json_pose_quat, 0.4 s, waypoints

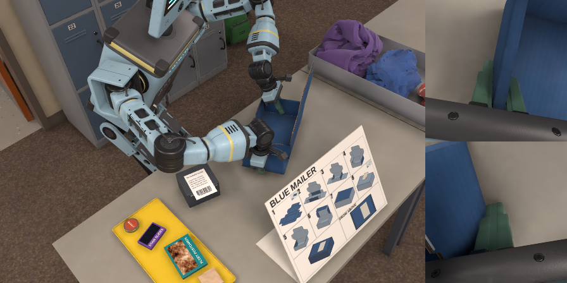R 563 -209 14, -1 5 -100, 5 -100 -5, 0. L 544 122 24, 43 3 -90, 5 -100 -1, 9. Base. Camera 881 -1136 1188, -33 61 -72, 92 39 -9
{"right": {"position": [0.563, -0.209, 0.014], "rotation": [0.023, -0.999, -0.027, 0.005], "gripper": 0.000}, "left": {"position": [0.544, 0.122, 0.024], "rotation": [0.009, -0.974, -0.024, -0.223], "gripper": 0.009}, "base": [0.000, 0.000, 0.000]}

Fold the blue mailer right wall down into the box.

{"right": {"position": [0.564, -0.206, 0.028], "rotation": [0.142, -0.989, -0.026, 0.009]}, "left": {"position": [0.543, 0.121, 0.015], "rotation": [0.009, -0.974, -0.023, -0.223], "gripper": 0.007}}
